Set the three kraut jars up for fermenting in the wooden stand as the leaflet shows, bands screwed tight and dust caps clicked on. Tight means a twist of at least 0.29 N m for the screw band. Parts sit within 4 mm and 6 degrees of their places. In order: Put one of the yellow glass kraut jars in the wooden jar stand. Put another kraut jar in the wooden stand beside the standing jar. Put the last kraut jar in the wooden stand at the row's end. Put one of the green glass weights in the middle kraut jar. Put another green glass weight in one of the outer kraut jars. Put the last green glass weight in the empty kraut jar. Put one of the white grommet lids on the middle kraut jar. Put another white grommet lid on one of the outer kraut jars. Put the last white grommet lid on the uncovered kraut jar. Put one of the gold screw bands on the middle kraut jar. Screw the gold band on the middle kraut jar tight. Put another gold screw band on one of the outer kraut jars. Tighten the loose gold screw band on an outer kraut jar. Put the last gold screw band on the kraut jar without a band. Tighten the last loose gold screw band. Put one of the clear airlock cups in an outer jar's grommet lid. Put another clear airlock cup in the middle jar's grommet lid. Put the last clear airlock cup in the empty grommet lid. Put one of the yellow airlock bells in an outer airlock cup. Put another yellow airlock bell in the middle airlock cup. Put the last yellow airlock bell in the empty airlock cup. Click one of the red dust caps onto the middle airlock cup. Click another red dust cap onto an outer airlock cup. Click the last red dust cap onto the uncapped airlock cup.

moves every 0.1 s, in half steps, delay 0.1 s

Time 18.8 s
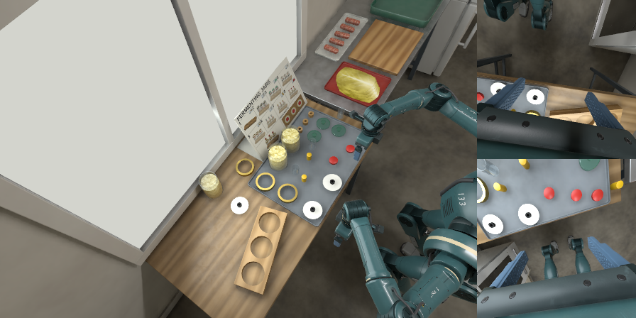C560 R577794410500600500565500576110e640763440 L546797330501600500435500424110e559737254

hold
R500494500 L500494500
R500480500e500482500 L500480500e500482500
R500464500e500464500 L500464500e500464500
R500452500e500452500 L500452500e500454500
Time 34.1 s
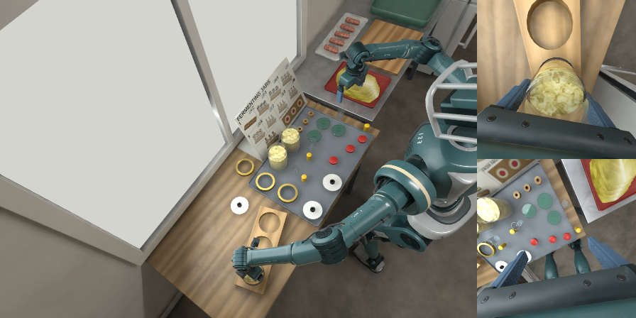C560 R571778467500600500579500561110e640746484 L453826302500600501576501435091e523738302

L501504499
L501502499
L501502501
L501498501
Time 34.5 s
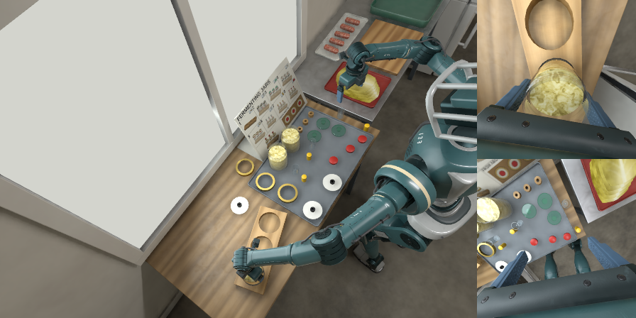C560 R571778467500600500579500561110e640746484 L453828302500600501576501435091e523739302

L500496500
hold
hold
L500500500500500500514
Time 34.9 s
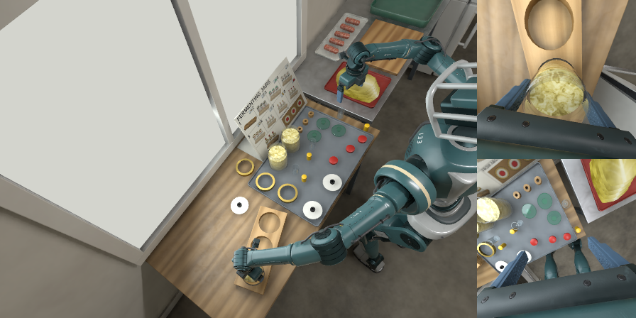C560 R571778467500600500579500561110e640746484 L453828302500600501576500435091e523739302

L501500501500500500511
hold
hold
L500500500
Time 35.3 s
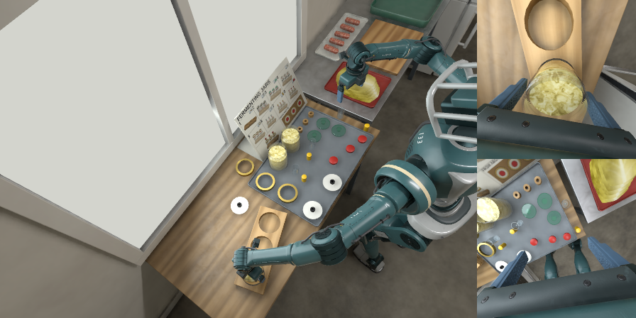C560 R571778467500600500579500561110e640746484 L453828302500600501576500435102e523739302

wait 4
L499502501
hold
hold
hold
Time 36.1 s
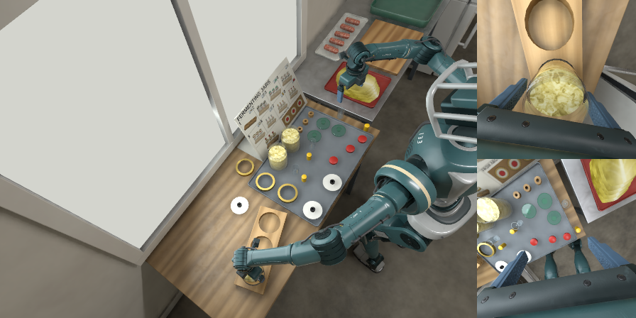C560 R571778467500600500579500561110e640746484 L453828302500600501576500435102e523740302

hold
Le503506494
Le505512488
Le508516485
Le506516487
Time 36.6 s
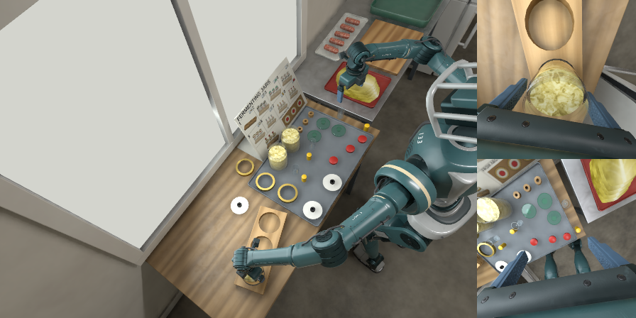C560 R571778467500600500579500561110e640746484 L453828302500600501576501435102e523741301

L500500500e506518487
Le506518487
hold
Le504512493
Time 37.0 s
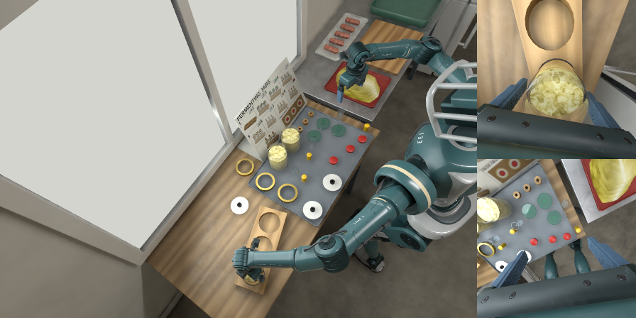C560 R571778467500600500579500561110e640746484 L453828302500600501576501435102e525745298

Le507516490
L500500500
Le504514493
hold
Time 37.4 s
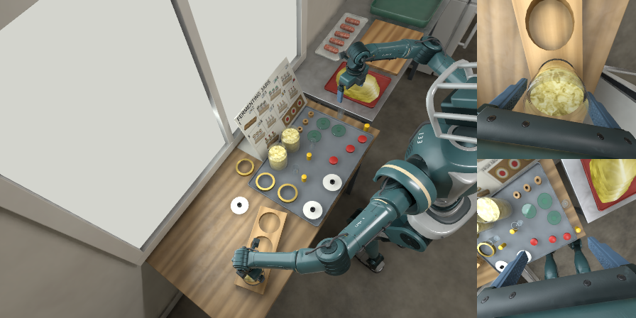C560 R571778467500600500579500561110e640746484 L453828302500600501576501435102e525747297

Le504514493
hold
Le504514493
hold
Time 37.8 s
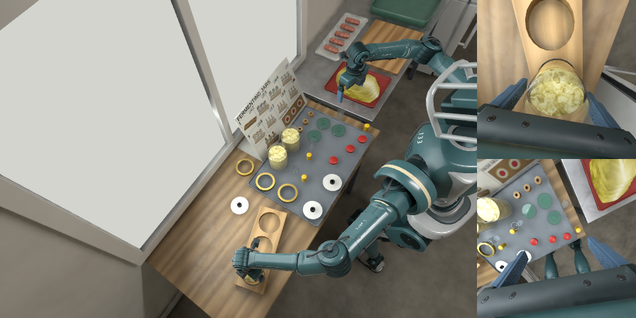C560 R571778467500600500579500561110e640746484 L453828302500600501576501435102e526750295

Le504514493
hold
Re501500501 Le504514496
hold
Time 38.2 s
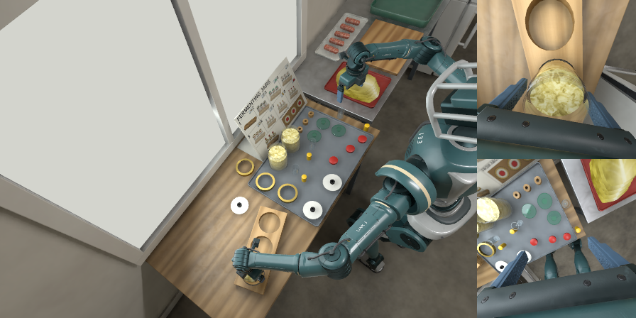C560 R571778467500600500579500561110e640746484 L453828302500600501576500435102e527752294

Le503512494
hold
hold
hold
